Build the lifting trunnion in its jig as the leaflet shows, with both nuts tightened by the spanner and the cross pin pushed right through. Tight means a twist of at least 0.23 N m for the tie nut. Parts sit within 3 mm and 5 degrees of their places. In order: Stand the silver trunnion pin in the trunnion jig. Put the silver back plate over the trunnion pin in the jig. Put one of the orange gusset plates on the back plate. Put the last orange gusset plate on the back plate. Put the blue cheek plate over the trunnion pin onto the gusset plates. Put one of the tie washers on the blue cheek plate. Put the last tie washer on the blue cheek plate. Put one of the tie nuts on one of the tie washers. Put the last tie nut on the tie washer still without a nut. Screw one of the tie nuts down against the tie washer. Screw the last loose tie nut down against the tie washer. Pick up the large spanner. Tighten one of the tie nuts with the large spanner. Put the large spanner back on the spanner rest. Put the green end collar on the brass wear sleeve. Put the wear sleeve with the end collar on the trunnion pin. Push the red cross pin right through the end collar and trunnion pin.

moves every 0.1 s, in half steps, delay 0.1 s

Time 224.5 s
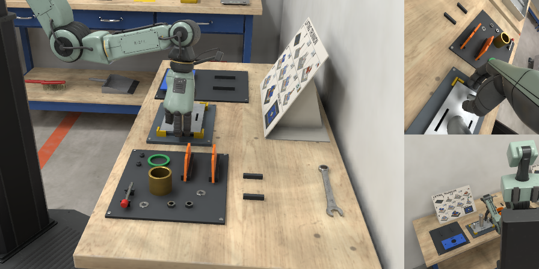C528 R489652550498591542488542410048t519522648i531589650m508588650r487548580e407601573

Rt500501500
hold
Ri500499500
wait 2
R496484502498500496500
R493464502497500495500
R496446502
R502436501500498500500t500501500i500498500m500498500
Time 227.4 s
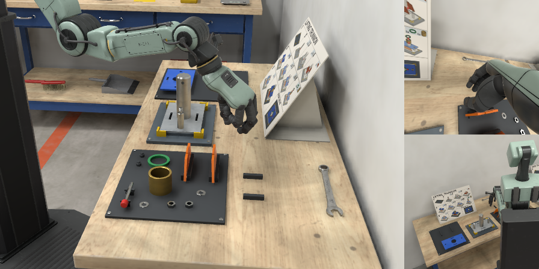C528 R522637517504597523587508451026t519533649i531578650m508579650r487548580e417591554

R465506438505466484500
R461508437507468485500
R458508437507468488500
R460506442508470491500
R468506453506476492500
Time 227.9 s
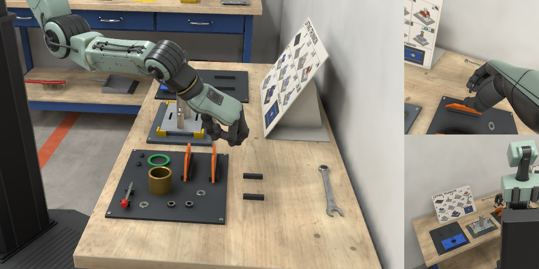C528 R512639500508595530598498481026t519533649i531578650m508579650r487548580e413585539

R477506468504484495500
R486504486
hold
R500500500500500500500
hold
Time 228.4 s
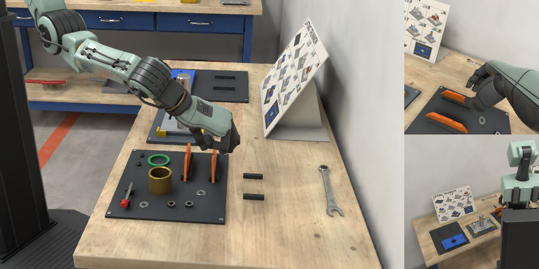C528 R508639495507594534599496491026t519533649i531578650m508579650r487548580e414582534

hold
R500514500501500498500
R499528502504500495500
R497538500
R498540499
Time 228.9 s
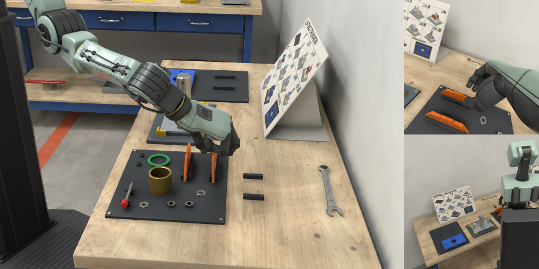C528 R508644494509593535599494491026t519533649i531578650m508579650r487548580e414581533

R500536500
R500530500
R500516500
hold
hold
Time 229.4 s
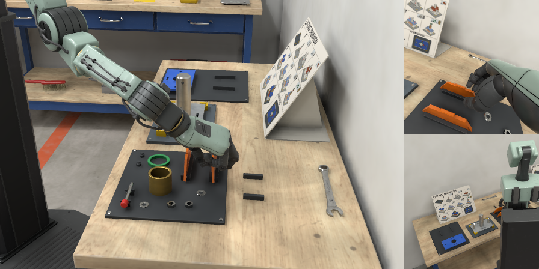C528 R508651494509593535599494491026t519533649i531578650m508579650r487548580e415580532

hold
hold
Rt500505500i500496500m500496500
Rt500506500i500495500m500495500
Rt500506500i500494500m500495500
Rt500505500i500494500m500495500
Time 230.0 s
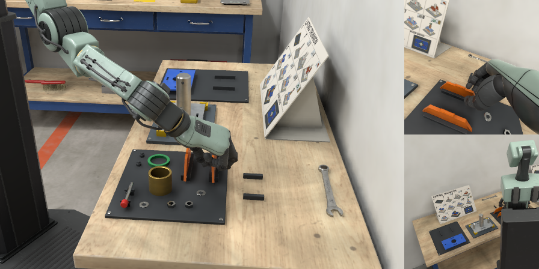C528 R508651494509593535599494491016t519539649i531573650m508574650r487548580e415580532

Rt500505500i500494500m500495500
Rt500505500i500494500m500495500
Rt500505500i500494500m500495500
Rt500505500i500494500m500495500
Rt500502499i499498499m500499499
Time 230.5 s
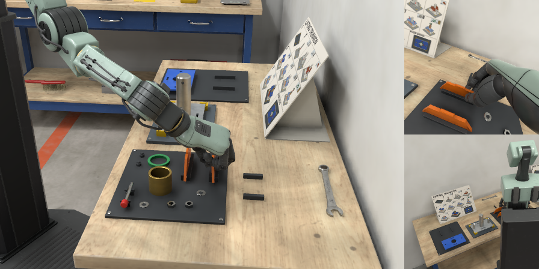C528 R508651494509593535599494491003t519544650i532566651m508567651r487548580e415580532

Rt501512496i498493497m500495497r500500498
Rt503523490i497488494m499490494r500500496
Rt504530487i497484493m499486493
Rr500500496
Rr500500497
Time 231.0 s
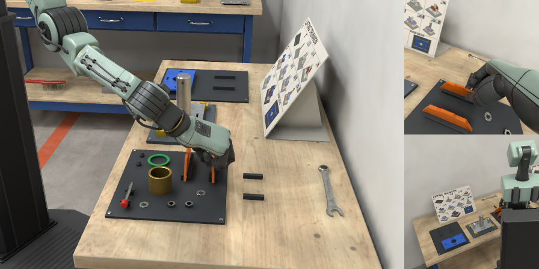C528 R508651494509593535599494491000t520546648i532565650m509566649r487548575e415580532

Rr500500497
Rr500501497
hold
Rr500501497
hold
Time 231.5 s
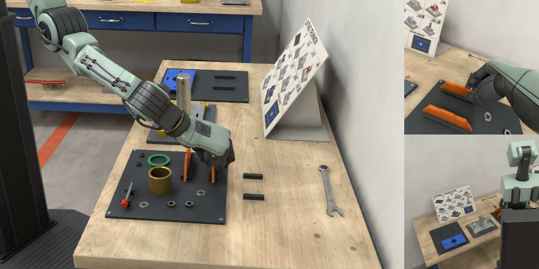C528 R508651494509593535599494490000t520546648i532565650m509566649r487549571e415580532

R500494500r500501497
R500486500
R500478500
R500474500r499502499
R500474497
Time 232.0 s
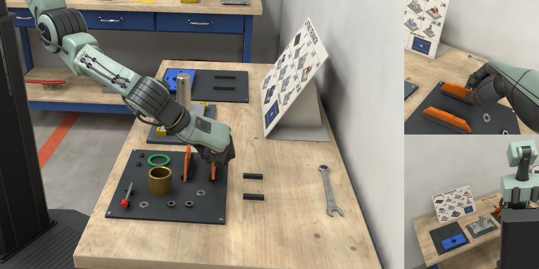C528 R508648494509593535599494490000t520546648i532565650m509566649r486551567e414581533

R501478498
R501484498
hold
hold
hold
R496492517503500500500
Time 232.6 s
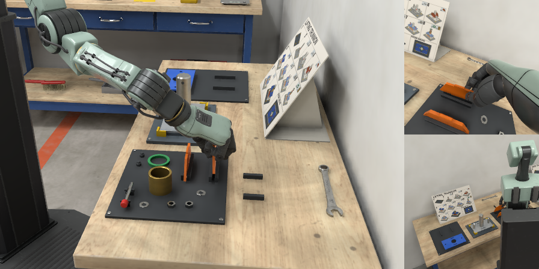C528 R508645494509593535599494491000t520546648i532565650m509566649r486552567e414581533

R494488539
R489490564502500501500
R487490582
R481492593502502504500
R478494596
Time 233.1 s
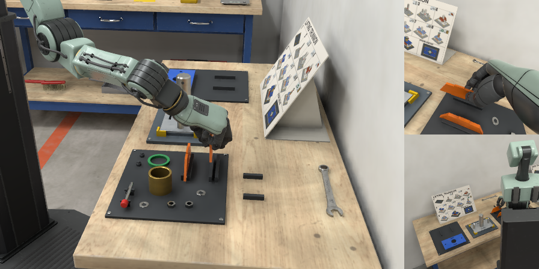C528 R506642510509593536599494490000t520546648i532565650m509566649r486552567e406594547

R479496599503500503500
R482496601505500504500
R487494598
R488492596503500503500
R487490598503500503500
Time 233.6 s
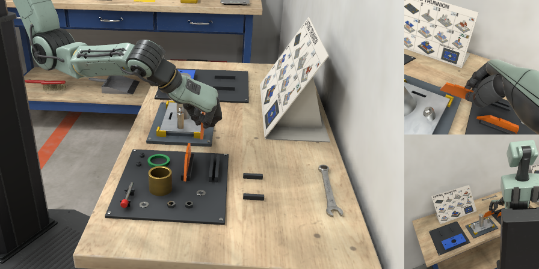C528 R501641537507593536599497489000t520546648i532565650m509566649r486552567e395604563

R484490598503502503500t505529487i495484493
R484492590503502503500
R486494574503500503500
R492502548
R498514524
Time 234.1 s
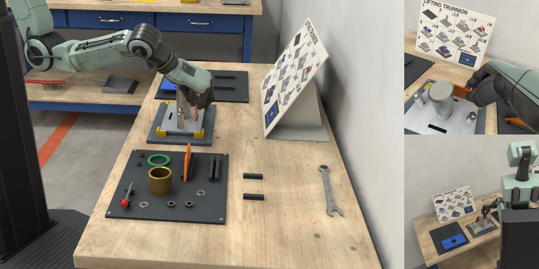C528 R497639561505593537599500487000t520547648i532565650m509566649r486552567e387608573

R501524508
R502528504
R500518503
R500504500
hold
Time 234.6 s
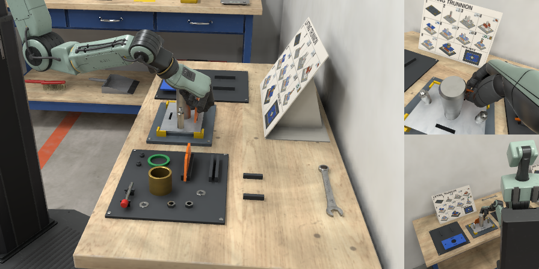C528 R497645563505592538599500487000t520547648i532565650m509566649r486552567e386608574

hold
R498498499503500500500
R498502499504500498500
R498504499505498497500
R497506500
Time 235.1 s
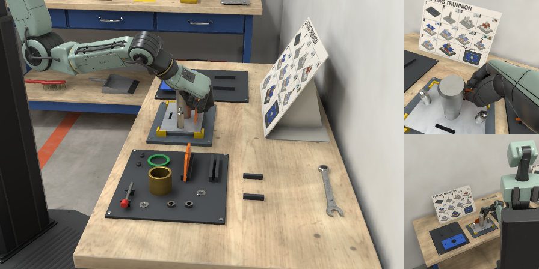C528 R497645563506591540599499488000t520547648i532565650m509566649r486552567e386608574

R500508500503500500500
R500508500
R500506500
R500508500
R499508502
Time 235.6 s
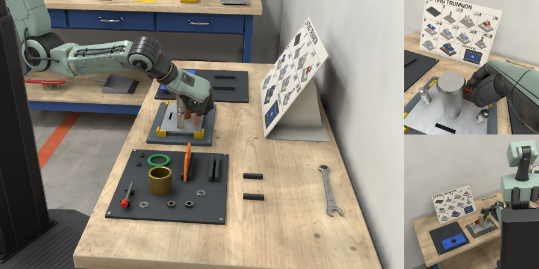C528 R497648563506591541599499488000t520547648i532565650m509566649r486552567e386608574

hold
R500498500
hold
hold
hold
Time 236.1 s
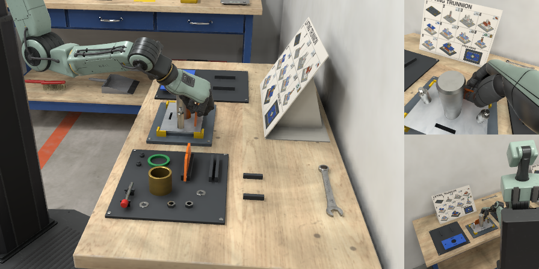C528 R497648563506591541599499488000t520547648i532565650m509566649r486552567e386608574

hold
hold
R500500500
R498500499
R498504499500500500500t504522491i496488495m498490495
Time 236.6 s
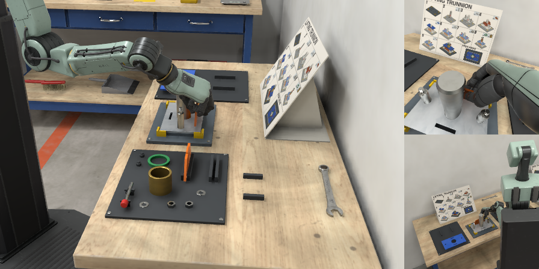C528 R497648563506591541599499488000t520547648i532565650m509566649r486552567e386608574

Rt501508498i498496499m499497499
Rt500499500i501500500m501500500
Ri501500500m501500500
Ri500501500m500501500
Rt500500499
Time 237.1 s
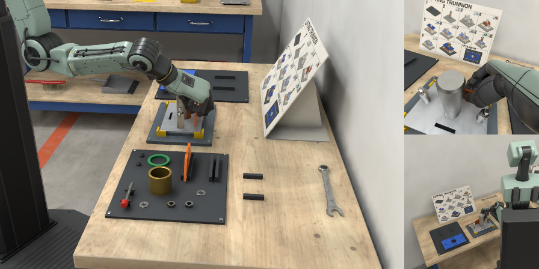C528 R497648563506591541599499488004t520544649i533566650m509568650r486552567e386608574

Rt500498499i500503499m500503499
Rt500495500i500507499m500506499r500498504
Ri499506500m500505500r500499506
Rm499502501r500499506
Ri499500500r501499506
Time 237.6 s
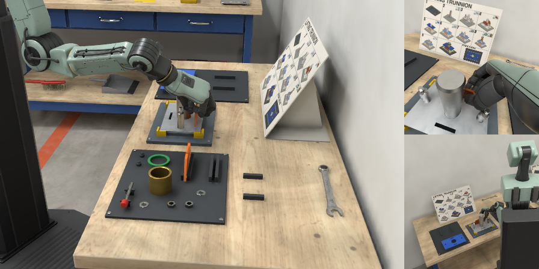C528 R496648563506591541599499488015t520539648i531573650m509573649r486551573e386608574

Rr501499505
Rt499500500r500498505
Rr500499503
hold
R498496499r500500501
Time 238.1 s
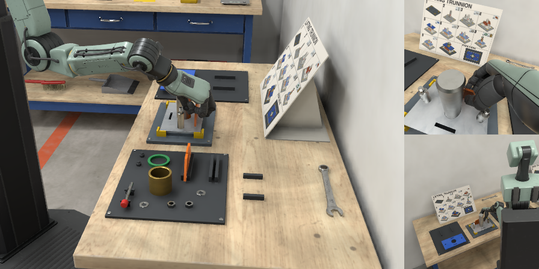C528 R496648563506591541599499488015t519539648i531573650m508573650r487549579e386608574

R499482492
R500464482t500498500i500503500m500502500
R497444472t500494500i500506500m500506500
R495432462
R493438442
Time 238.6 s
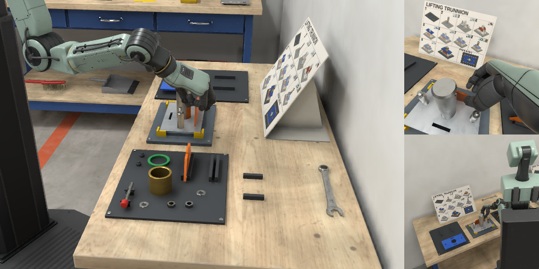C528 R496637557506591541599499488024t519534648i531578650m508578650r486548580e388607571

R492456421498498499500
R493482404497498497500
R494508394496498499500
R494522394
R492524396496498499500
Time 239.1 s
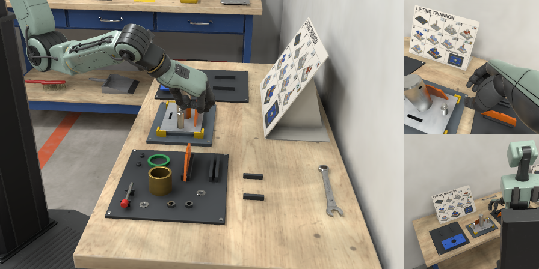C528 R494634531507592539599497489026t519533648i531579650m508579650r486548580e395603559

R491520397494498498500
R491518397495500496500
R490516399495500496500
R490516404
R495514427496500499500
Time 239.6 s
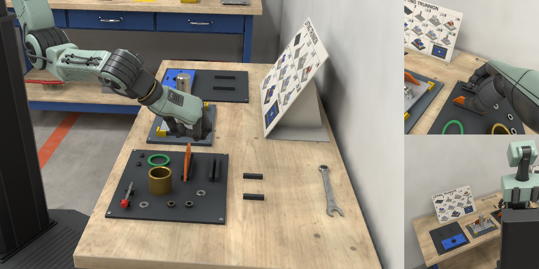C528 R492639502509593537599494491026t519533648i531579650m508579650r486548580e400595543

R498512452
R499506479
hold
hold
hold
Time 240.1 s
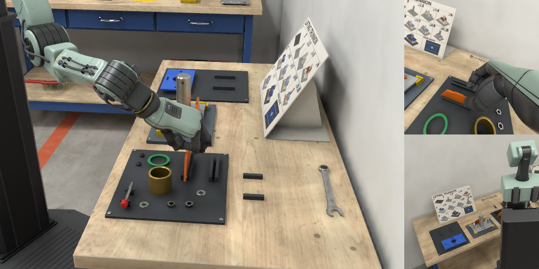C528 R491640496509593535599494491026t519533648i531579650m508579650r486548580e401593539

R501514498
R503528497
R500536497
R498536496498500499500
R500532497
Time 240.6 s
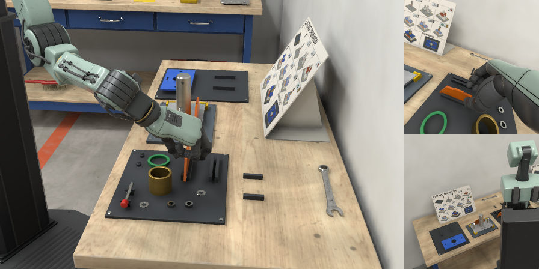C528 R491648495509593535599494491026t519533648i531579650m508579650r486548580e401592539

R501524498
R503514500
hold
hold
Rt500501500i500499500m500498500
Rt500504500i500496500m500495500
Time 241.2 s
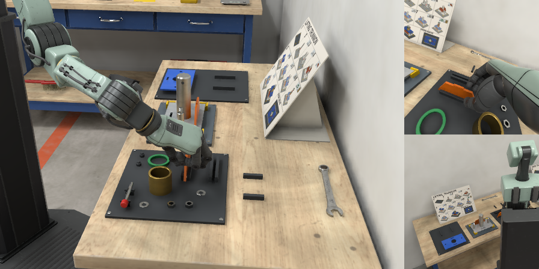C528 R492651495509593535599494491026t519533648i531579650m508579650r486548580e402592538

Rm500495500
Rt500504500i500495500m500495500
Rt500503500i500495500m500495500
Rt500503500i500495500m500495500
Rt500503500i500495500m500495500
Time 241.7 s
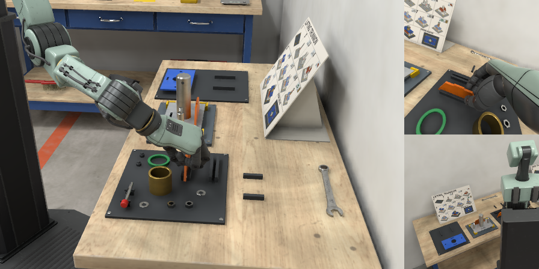C528 R492651495509593535599494491013t519539648i531572650m508571650r486548580e402592538

Rt500504500i500495500m500495500
Rt500504500i500495500m500495500
Rt500504500i499495500m500495500
Rt500504499i499498499m500497499
Rt502515495i498494497m499493496r500500497
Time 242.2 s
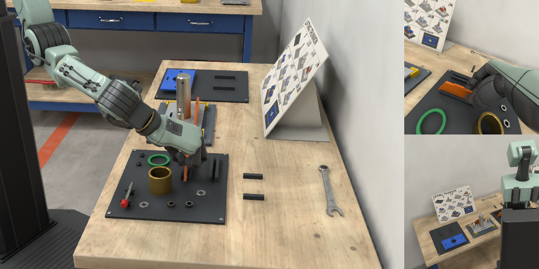C528 R492651495509593535599493491003t519542649i531565650m508564651r486548580e402592538

Rt503526490i498490495m499489493r500500496
Rt503528488i497487495m499487492
Rt503528488i497487495m498486492r500500497
Rr500500497
Rr500500497
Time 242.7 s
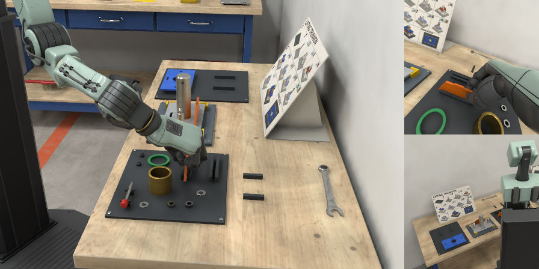C528 R492651495509593535599494491000t519545648i530564650m507564650r486549575e402592538

Rr500501497
Rr500501497
hold
Rr500501497
R498498499
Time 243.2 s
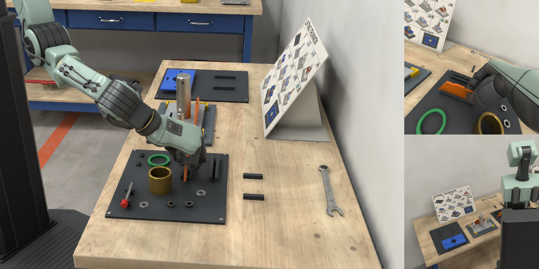C528 R492651495509593535599494491000t519545648i530564650m506564650r486550570e402592538

R497490500
R497482500i498486494r500502498
R500476500
R500472500
R499472502
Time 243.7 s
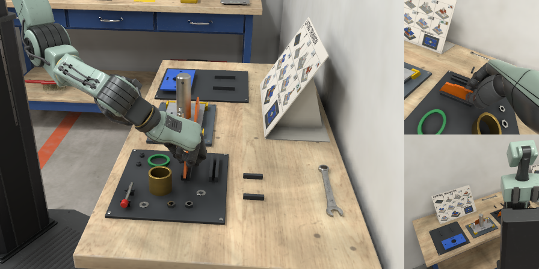C528 R492647495509593534599493491000t519545648i532564650m506564649r486552567e401592539

R499478502
R500488500
hold
hold
hold
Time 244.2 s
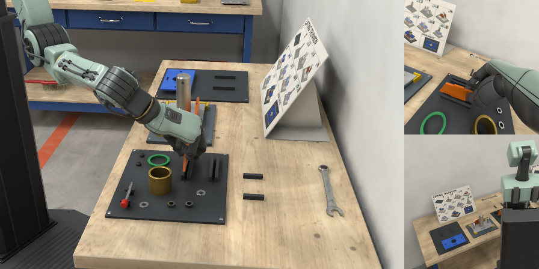C528 R492644495509593535599494491000t519545648i532564650m506564649r486552567e401593539

R487492513
R470488530503500500500
R455488551
R446488569503500500500
R443488583504500498500
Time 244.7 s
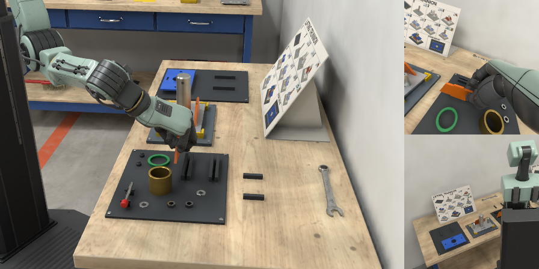C528 R483642505510593535599493491000t519545648i532564650m506564649r486552567e392601549

R446488588
R453486593506500499500
R463484599t502528488i496486494m501486493
R477484605506498499500
R488484606506498499500
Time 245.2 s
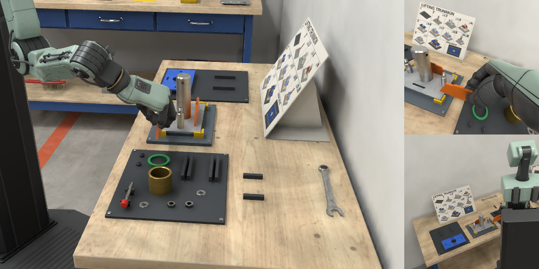C528 R471638532511592537599492490000t519545648i532564650m507564649r486552567e377609569

R501486607506500499500
R512490603506500499500
R520496596505500497500
R522506587
R518520561504500498500
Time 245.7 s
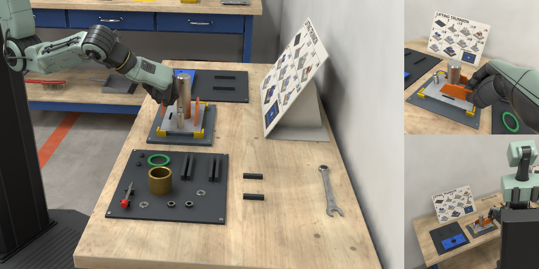C528 R474636559512591539599491489000t519545648i531564650m507564649r486552567e368611581

R513530534
R507536513
R503534503
R501518498
R500504500
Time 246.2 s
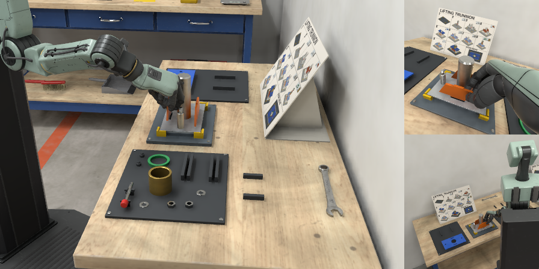C528 R476644564513590541599491489000t519545648i531564650m507564650r486552567e366612582

hold
hold
hold
R501500498504500501500
R501504498506502502500
R500508500
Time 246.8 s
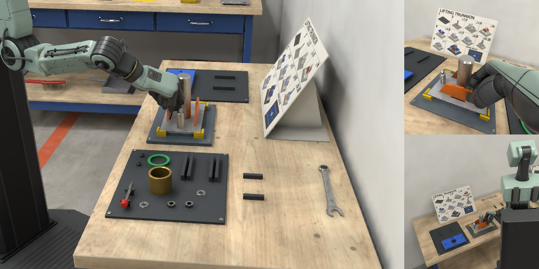C528 R476645564513590542599491489000t519545648i531564650m507564650r486552567e366612582

R500508500t503528488i496485493m500486493
R500508500
R500506500
R499508502m498487494
R499508502
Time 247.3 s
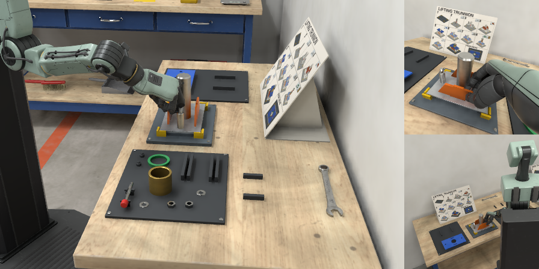C528 R476647564513590543599492488000t519545648i532563649m509564650r486552567e366612582

R500498500
R500498503
hold
hold
hold
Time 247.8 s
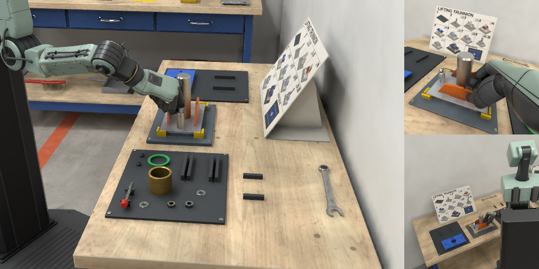C528 R476647564513590543599492488000t519545648i532563649m509564650r486552567e366612582

hold
hold
R499496502
R497494503500500500500
R500496503497502500500
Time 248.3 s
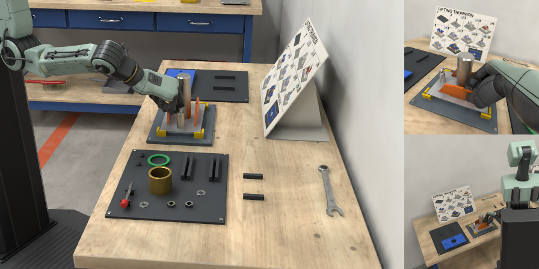C528 R476647564513590542599492488000t519545648i532563649m509564650r486552567e366612582

R502498501496502502500t504528488i495486494m498486493
R502502501
R502506501
R499508502
R499508502
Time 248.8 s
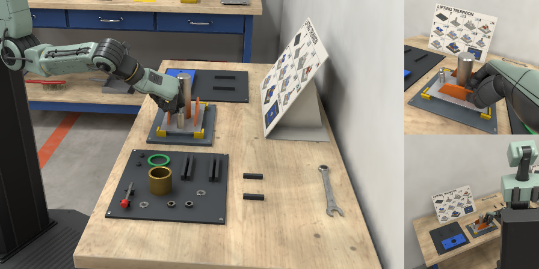C528 R476647564512591541599492487000t519545648i530563649m509564650r486552567e366612582

R497508503
R500498503
hold
hold
hold
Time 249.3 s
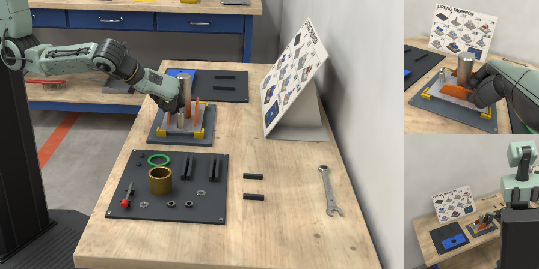C528 R476647564512591540599493487000t519545648i530563650m509564650r486552567e366612582

hold
hold
R499500502
R499502502t504521492i498490496m498489495
Rt501507498i499496499m499496498
Rt500499500i500501500m500501500
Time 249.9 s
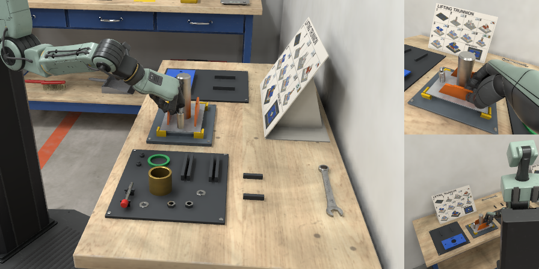C528 R476648564512591540599492487000t519545648i531564650m509564650r486552567e366612583

hold
R500500503499500502500i500501500m500501500
Rt501500500i500501500
Rt500498500i500503500m500503500
R500500500t501494500i500507500m500507499r500498504
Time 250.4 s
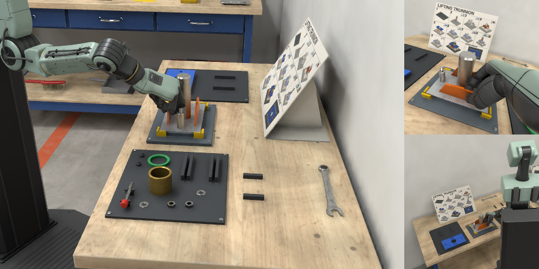C528 R476648564512591540599493487005t518542648i531566650m509566651r486552567e366612583

Rm500507499r500498506
Rt501498500m499504500r500499506
Rt500501500r500499507
Rt500502500r500499506
Ri500502500r500498505
